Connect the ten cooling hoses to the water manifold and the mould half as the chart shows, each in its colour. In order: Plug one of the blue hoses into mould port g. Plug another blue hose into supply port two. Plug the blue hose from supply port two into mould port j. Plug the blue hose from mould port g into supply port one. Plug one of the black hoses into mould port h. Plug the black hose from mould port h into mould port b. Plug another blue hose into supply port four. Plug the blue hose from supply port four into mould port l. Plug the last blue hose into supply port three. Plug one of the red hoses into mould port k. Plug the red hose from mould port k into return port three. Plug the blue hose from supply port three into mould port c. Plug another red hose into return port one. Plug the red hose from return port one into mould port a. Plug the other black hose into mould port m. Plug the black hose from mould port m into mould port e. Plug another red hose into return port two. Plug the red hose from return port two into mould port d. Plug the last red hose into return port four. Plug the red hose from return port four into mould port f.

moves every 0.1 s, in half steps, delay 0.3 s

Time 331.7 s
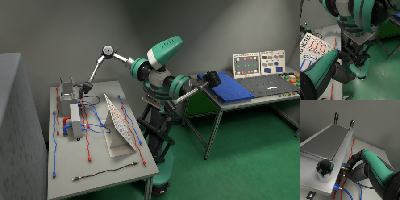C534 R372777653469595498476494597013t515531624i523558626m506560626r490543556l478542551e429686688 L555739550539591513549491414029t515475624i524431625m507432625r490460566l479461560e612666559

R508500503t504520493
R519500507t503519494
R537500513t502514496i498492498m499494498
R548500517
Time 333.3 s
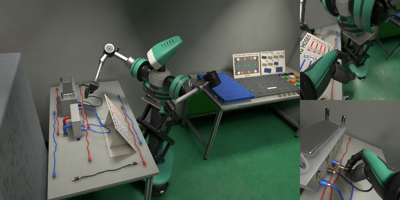C534 R381778656469595498477494597013t515531624i524558626m507560625r490543556l478542551e431685694 L555739550539591513549491414029t515475624i524431625m507432625r490460566l479461560e612666559

R471498490
R482498496
R488500498t502514496
hold
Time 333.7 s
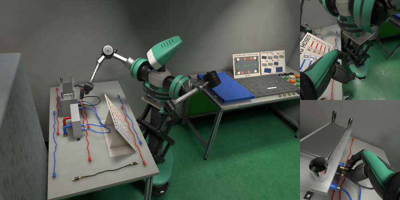C534 R373778653469595499478494597013t515531624i523558626m507560625r490543556l478542551e429686688 L554739550539591513549491414029t515475624i524431625m507432625r490460566l479461560e612666559

Rt504516495m499493497
Rt505518495i499491497m499492497
Rt505520493i499490496m499491496
hold
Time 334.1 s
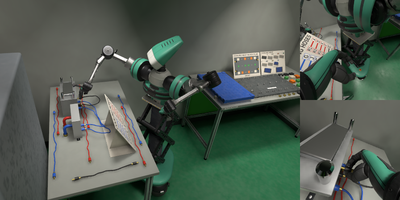C534 R372778653469595499478494597013t514531624i523558626m507560625r490543556l478542551e429687688 L555739550539591513549491414029t515475624i524431625m507432625r490460566l479461560e612666559

R506498501
R518498504
R533500511t504516495i498490497m500492497e504500527
R546500517t503513496i498491497m500494497
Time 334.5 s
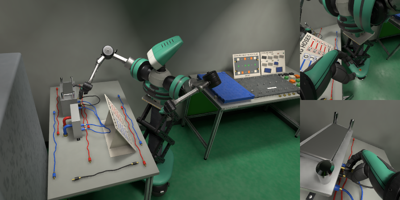C534 R372778653469595499478494597012t515532624i524558626m506560625r490543556l478542551e429686688 L555739550539591513549491414029t515475624i524431625m507432625r490460566l479461560e612666559

R554500520
R550500517t502516495m499493497
R531498510t502514496m499494498
R512500504t502516495m499493497
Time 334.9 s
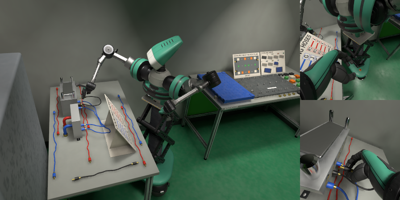C534 R382778657469595498478494597013t516531624i524558626m507560625r490543556l478542551e430686694 L554739550539591513549491414029t515475624i524431625m507432625r490460566l479461560e612666559

Rt502514496m500494497
Ri498492497
hold
R496498499497496508500
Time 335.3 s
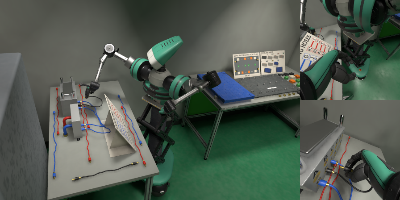C534 R385778658469595499478494597013t515531624i524558626m506560625r490543556l478542551e431685696 L554739550539591513549491414029t515475624i524431625m507432625r490460566l479461560e612666559

R490496499496492516500
R486496498492488525500
R482496498492486531500
R482498500489484533500
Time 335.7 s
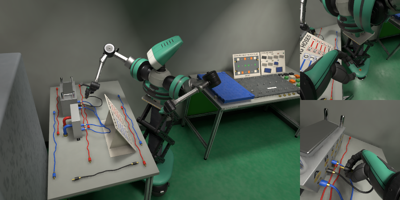C534 R384778657464593496475494597013t515531624i523558626m507560625r490543556l478542551e431685697 L554739550539591513549491414029t515475624i524431625m507432625r490460566l479461560e612666559

R480496499489484533500
R480496497489484533500t502516495i499491497
R480496497488484531500t502515495i499492497m499495498
R478500497489486525500t502514496
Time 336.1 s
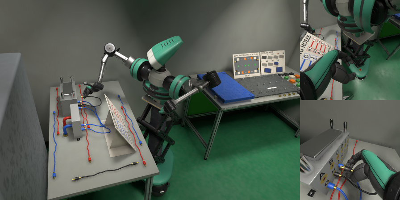C534 R378777656443581484465494594013t515531624i523558626m507560625r490543556l478542551e432685699 L554739550539591513549491414029t515475624i524431625m507432625r490460566l479461560e612666559

R477498495491490519500
R480500495m500494498
R488500496
hold
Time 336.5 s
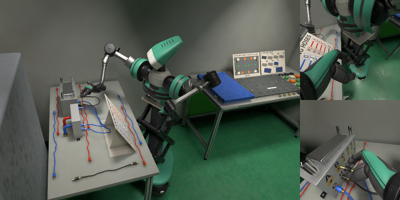C534 R374776655433570474459494591013t515531624i523558626m506560625r490543556l478542551e432687700 L554739550539591513549491414029t515475624i524431625m507432625r490460566l479461560e612666559

R498498500i499492498
hold
hold
Rt503516495i498491497m499493497
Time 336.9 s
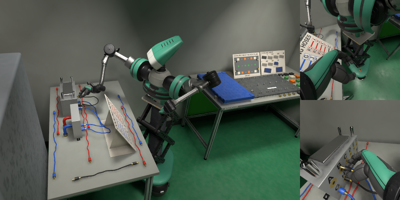C534 R372776655432569474458494591013t515531624i524558626m507560625r490543556l478542551e432687700 L555739550539591513549491414029t515475624i524431625m507432625r490460566l479461560e612666559

Rt504519494i498490496m499492496
R496500497t504520493m499491496
Rm500491496
hold
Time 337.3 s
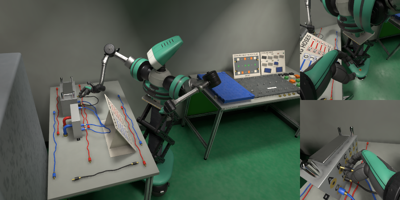C534 R372776655432569474458494591013t514531624i524558626m506560625r490543556l478542551e432687700 L554739550539591513549491414029t515475624i524431625m507432625r490460566l479461560e612666559

hold
R504498501
R514498502
R522500505503504490500t504517495i498491497m499493497
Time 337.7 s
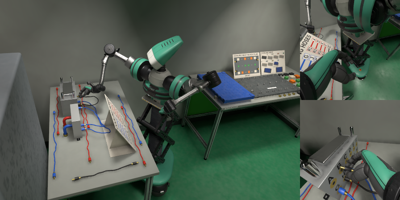C534 R372776655432569474458494591012t514531624i524558626m507560625r490543556l478542551e432687700 L555739550539591513549491414029t515475624i524431625m507432625r490460566l479461560e612666559

R525500506509510481500t503514496i498492497m499494497
R524500503512514473500
R520502503512516471500t503515495
R518502502510516469500t503517495i499491497m500493498
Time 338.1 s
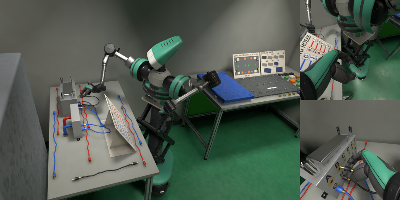C534 R376776656436573477461494592013t515531624i524558626m507560625r490543556l478542551e432686701 L554739550539591513549491414029t515475624i524431625m507432625r490460566l479461560e612666559

R518502502510516469500t503519494i498490496m500492497
R518502502510516469500t502517495i498490497m500493497
R518502502508514469500t502515495i498491497m499494497
R516502502506512475500t502514496i499492497
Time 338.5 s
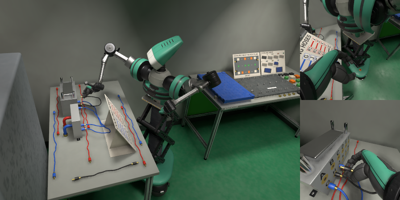C534 R381777657451587490470494595013t516531624i524558626m507560625r490543556l478542551e432685699 L554739550539591513549491414029t515475624i524431625m507432625r490460566l479461560e612666559

R510500501504508482500
R506500501503504490500
hold
R500500500
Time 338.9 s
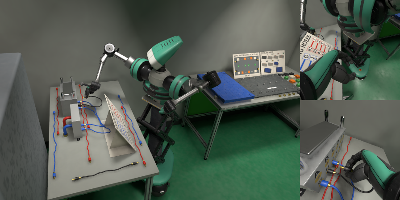C534 R385778658467594498477494597013t516531624i523558626m506560625r490543556l478542551e431685696 L554739550539591513549491414029t515475624i524431625m507432625r490460566l479461560e612666559

hold
R496500499
R485498494
R469498488
R456498484
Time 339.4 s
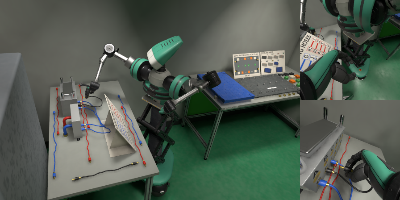C534 R384778657469595498478494597013t516531624i524558626m506560625r490543556l478542551e431685696 L554739550539591513549491414029t515475624i524431625m507432625r490460566l479461560e612666559

R450500483500498500500
R458498484
R471498490t502515495
R481498493t502514496
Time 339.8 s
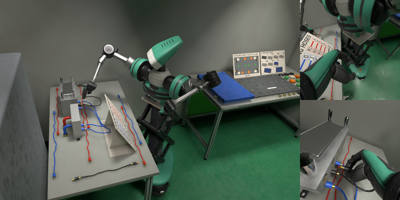C534 R376778655469595498477494597013t516531624i524558626m506560625r490543556l478542551e429686691 L554739550539591513549491414029t515475624i524431625m507432625r490460566l479461560e612666559

R488500496
Rt502514496
Rt503516495i499491497m500493497
Rt503518494
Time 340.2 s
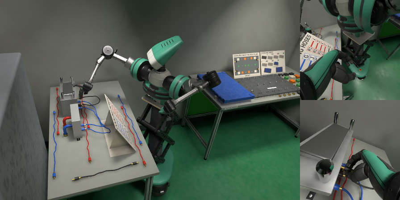C534 R372778653469595498477494597013t514531624i523558626m506560625r490543556l478542551e429687688 L555739550539591513549491414029t515475624i524431625m507432625r490460566l479461560e612666559

Rt504520494i498490497m500492497
hold
R498500500
R506500501t504519493i498489496m499491496
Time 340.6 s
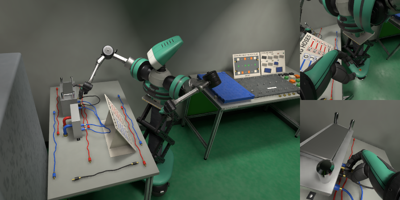C534 R372778653469595498477494597012t514531624i524558626m507560625r490543556l478542551e429687688 L555739550539591513549491414029t515475624i524431625m507432625r490460566l479461560e612666559

R518500504
R535500511t503516495i499490497m499492497
R546500517t503513496i499492497m499494497
R552498519
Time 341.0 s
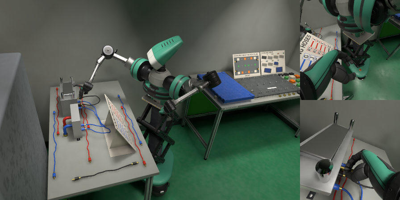C534 R373778653469595498477494597012t515532624i523558626m507560625r490543556l478542551e429686689 L554739550539591513549491414029t515475624i524431625m507432625r490460566l479461560e612666559

R548498517t503516495i498491497m499493497
R529500510t503518494i498490496m500492497
R510500503t503520493i498489496m500491496
Rt502514496i498492497m500494498
